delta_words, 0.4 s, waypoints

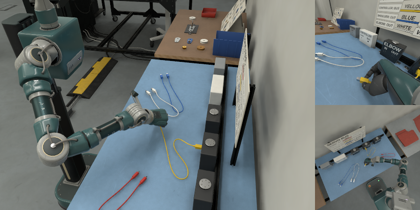R -26 794 870, -10 87 48, 95 -6 29, 1, tips 16 36 124, 17 59 126, 7 44 68, -10 40 60, -21 40 55. Base. Camera 845, -2 63 78, 100 3 0

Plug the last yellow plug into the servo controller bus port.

R right 2 up 22 near 6 tipaway 0 close 1t500512496i501488496m500500495r500502496l500501497 B500500500
